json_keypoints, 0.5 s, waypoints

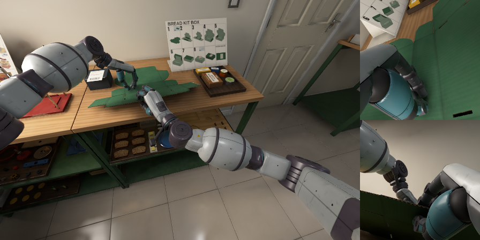R 749 39 929, 78 49 -39, 43 2 90, 0, tips 23 52 148, 30 70 151, 6 74 151. L 965 102 874, 0 -1 -100, -41 91 0, 5, tips 21 -45 153, 30 -70 155, 6 -70 154. Base. Camera 232 -19 1318, 67 -16 -73, -23 -97 0
{"right": {"points": [654.6, -19.4, 975.4, 744.4, 38.7, 920.1, 753.0, 39.1, 938.2], "thumb": [23.4, 52.0, 148.3], "index": [29.6, 70.4, 151.2], "middle": [6.1, 74.5, 151.2]}, "left": {"points": [965.3, 102.6, 993.7, 959.6, 113.5, 873.7, 969.9, 90.4, 873.7], "thumb": [21.2, -44.6, 153.2], "index": [29.8, -70.1, 155.0], "middle": [6.1, -70.3, 154.5]}, "base": [0.0, 0.0, 0.000]}

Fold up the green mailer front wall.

{"right": {"points": [692.8, -17.2, 1037.2, 765.0, 39.7, 959.4, 777.9, 40.7, 974.7], "thumb": [24.4, 67.0, 142.9], "index": [28.9, 57.9, 147.8], "middle": [6.1, 67.9, 150.5]}, "left": {"points": [965.3, 103.3, 987.4, 958.9, 115.5, 867.4, 969.9, 90.7, 867.4], "thumb": [21.4, -43.9, 153.4], "index": [29.4, -71.2, 154.6], "middle": [6.0, -70.5, 154.6]}, "base": [-0.2, -0.2, 0.000]}
